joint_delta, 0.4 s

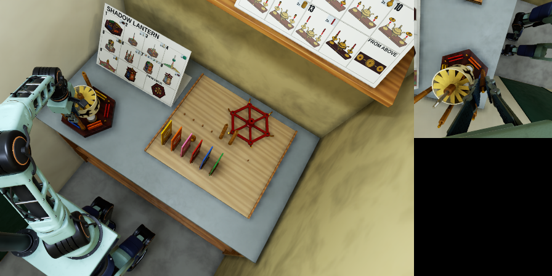R joints -58 21 -18 109 8 52 95, 362 302 182, -1 0 -100, -87 -49 1, 15. Torso joints 375. Base. Camera 156 -275 1321, 34 9 -93, 53 -84 12

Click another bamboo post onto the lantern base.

R502509503504504487498485 B500500500
